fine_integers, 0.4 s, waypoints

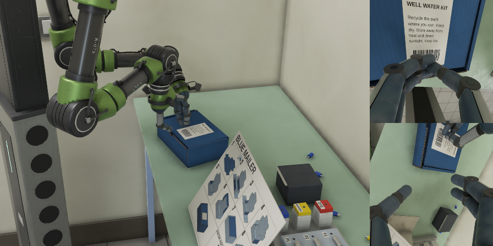R 325 -135 218, 53 17 -83, 80 23 55, 60, tips 0 -39 145, 12 38 147, -12 38 146. L 433 -21 117, 3 -27 -96, -16 -95 27, 0, tips 0 2 142, 12 -3 145, -12 -3 145. Base. Camera -459 -1439 1043, 47 74 -48, 85 -53 0
32500,-13549,21777,16350,21810,6765,5981,0,-3930,14550,1151,3758,14659,-1151,3765,14646,43261,-2063,11734,28560,-2298,687,0,0,209,14225,1151,-288,14509,-1151,-305,14475,0,0,0

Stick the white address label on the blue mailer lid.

32458,-13550,21806,16393,21738,6725,6036,0,-3959,14552,1151,3796,14663,-1152,3803,14650,43377,3767,17734,29726,-6526,2265,1932,0,2084,14533,1151,-1973,14686,-1151,-1984,14651,22,45,1
